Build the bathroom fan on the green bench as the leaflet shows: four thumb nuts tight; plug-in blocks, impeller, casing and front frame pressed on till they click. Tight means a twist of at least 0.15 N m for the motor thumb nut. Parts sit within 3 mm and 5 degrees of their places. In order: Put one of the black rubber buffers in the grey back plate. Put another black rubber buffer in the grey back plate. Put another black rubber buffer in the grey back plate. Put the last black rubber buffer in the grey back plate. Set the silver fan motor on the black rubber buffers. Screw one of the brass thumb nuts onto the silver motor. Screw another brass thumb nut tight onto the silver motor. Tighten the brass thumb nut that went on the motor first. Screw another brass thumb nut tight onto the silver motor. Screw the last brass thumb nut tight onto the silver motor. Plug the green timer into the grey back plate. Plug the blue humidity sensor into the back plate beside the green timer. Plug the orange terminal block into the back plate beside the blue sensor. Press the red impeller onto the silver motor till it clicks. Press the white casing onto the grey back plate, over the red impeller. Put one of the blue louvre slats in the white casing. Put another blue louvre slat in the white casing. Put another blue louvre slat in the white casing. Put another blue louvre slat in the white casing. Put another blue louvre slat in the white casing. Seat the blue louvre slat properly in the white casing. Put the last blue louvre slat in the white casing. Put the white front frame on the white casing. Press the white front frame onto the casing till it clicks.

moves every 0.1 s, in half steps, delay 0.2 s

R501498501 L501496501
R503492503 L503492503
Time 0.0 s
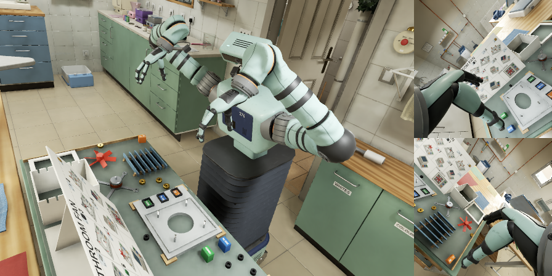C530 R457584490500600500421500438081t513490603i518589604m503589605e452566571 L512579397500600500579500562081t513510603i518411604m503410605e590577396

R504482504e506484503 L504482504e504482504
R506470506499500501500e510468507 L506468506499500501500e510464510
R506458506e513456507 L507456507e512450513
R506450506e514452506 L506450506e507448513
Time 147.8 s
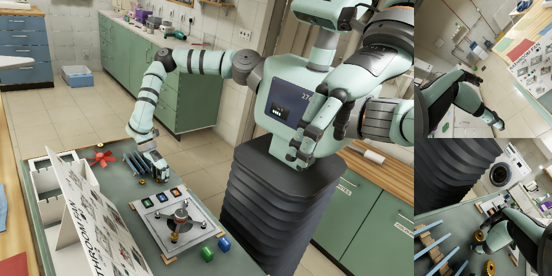C530 R475657439500600500577500436022t513516605i513563606m506537562e468569508 L533534316500600499576501565081t513510603i518411604m503410605e616526329

Rt500506500i500494500
hold
Rt500506500i500493500
Rt500505500i500493500
Rt500505500i500493500
Rt500505500i500493500
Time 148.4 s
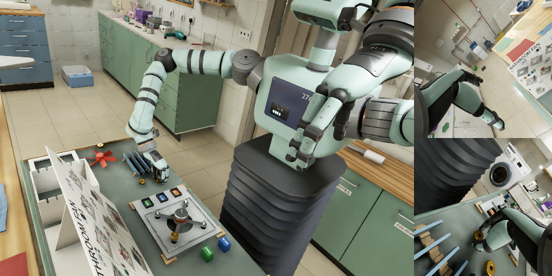C530 R475657439500600500577500436014t513521605i513558606m506537562e468569508 L533534316500600499576501565081t513510603i518411604m503410605e616526329

Rt500503499i500495498
Rt501507498i502491497m500500499
Rt501512496i502487495m500500497
Rt501513496
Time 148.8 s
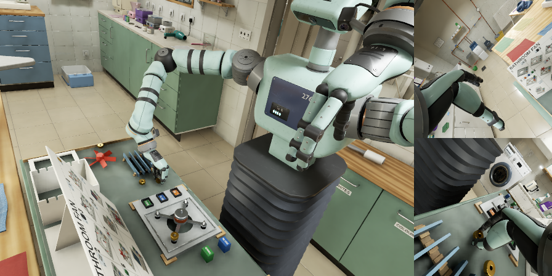C530 R475657439500600500577500436009t513523605i513553606m506537562e468569508 L533534316500600499576501565081t513510603i518411604m503410605e616526329

Rt501514496i502487496m500500497
Rm500500497
hold
Rm500500497
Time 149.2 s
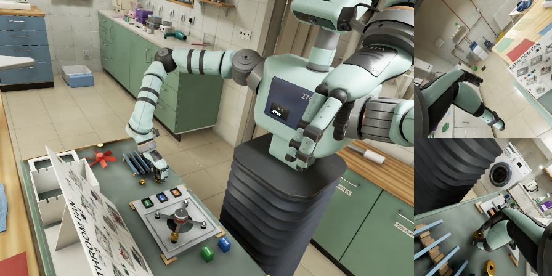C530 R475657439500600500577500436008t513524604i513552605m506537559e468569508 L533534316500600499576501565081t513510603i518411604m503410605e616526329

hold
R503486499500498500500
R505468498500494500500m500500498
R516458483500486500500
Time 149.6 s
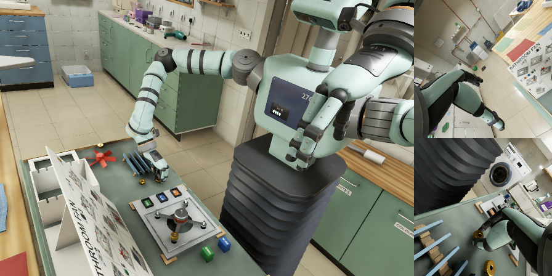C530 R475656439500600501577500436008t513524604i513552606m506537555e468569508 L533534316500600499576501565081t513510603i518411604m503410605e616526329

R534458462500476500500
R548464445500468500500e486492442
R555472435500464500500e486498422
R558476432500464500500
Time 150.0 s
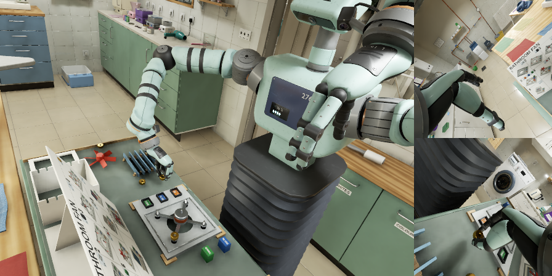C530 R480649433500600500585500447008t513524604i513552606m506537554e467566505 L533534316500600499576501565081t513510603i518411604m503410605e616526329

R558476432498464499500
R558476432498462499500
R558476432500462500500
R558476434500464500500e513500401
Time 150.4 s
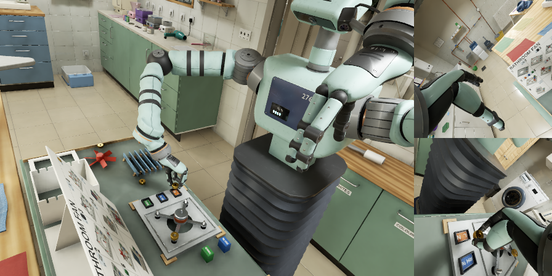C530 R490644420500600500595500469008t513524604i513552606m506537554e465567488 L533534316500600499576501565081t513510603i518411604m503410605e616526329

R558476434500464500500e521498402
R558478432500462500500e529502404
R558478434497462501500e536502402
R551490444497466501500e539508410
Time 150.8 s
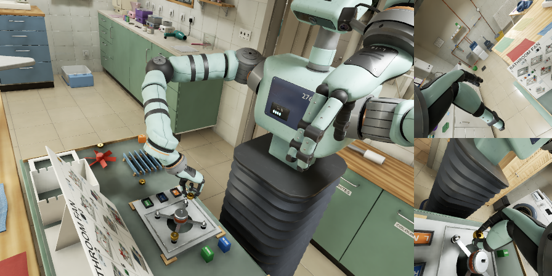C530 R504639403500600501600500502008t513524604i513552606m506537554e467567467 L533534316500600499576501565081t513510603i518411604m503410605e616526329

R541510457500468500500
R526526475500474500500
R511532490497482501500
R503528499497490501500
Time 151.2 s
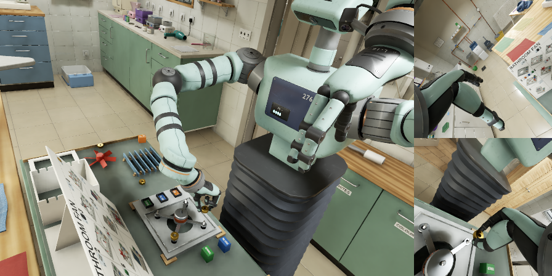C530 R515640391500600501596499528008t513524604i513552606m506537554e476569448 L533534315500600499576501565081t513510603i518411604m503410605e616526329

R501516503498494499500
R501504503
R501500503
R501498503499500502500
